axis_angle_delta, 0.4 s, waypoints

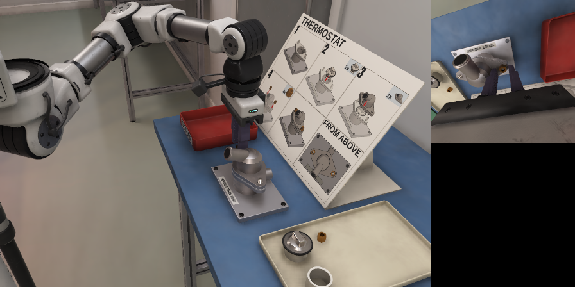R 624 -143 93, 0 0 -100, 21 98 0, 24. Camera 231 -688 568, 42 69 -58, 86 -52 0

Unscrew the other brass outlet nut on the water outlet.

position: 0.0 0.0 -1.3; rotation: 0.15 -0.02 0.99 0.2
